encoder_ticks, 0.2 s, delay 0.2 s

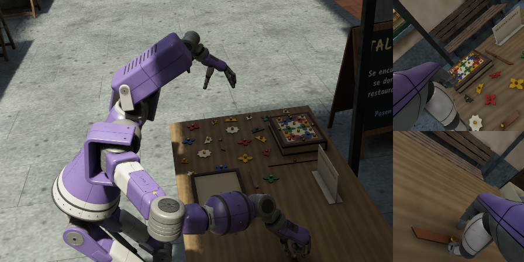R joints 108 61 -95 91 -125 50 -127, 605 -330 28, 0 0 -100, 99 -14 0, 17, tips 15 25 124, 15 69 125, 6 44 74, -10 40 66. L joints 10 76 56 125 84 -95 23, 382 400 260, 0 0 -100, -100 0 0, 96, tips 15 12 123, 21 -106 124, 4 -106 125, -13 -107 122. Torso joints 405. Base. Camera 438 -1413 1135, -8 85 -51, 100 4 -9
3278,2738,968,3085,621,2618,608,17,15,25,124,15,69,125,6,44,74,-10,40,66,2159,2914,2690,3469,3000,972,2311,96,15,12,123,21,-106,124,4,-106,125,-13,-107,122,405,0,0,2048

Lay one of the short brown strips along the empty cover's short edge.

3271,2739,966,3085,616,2612,613,17,15,24,124,15,69,125,6,44,74,-10,40,66,2159,2914,2690,3469,3000,971,2311,96,15,12,123,21,-106,124,4,-106,125,-13,-107,122,405,0,0,2048
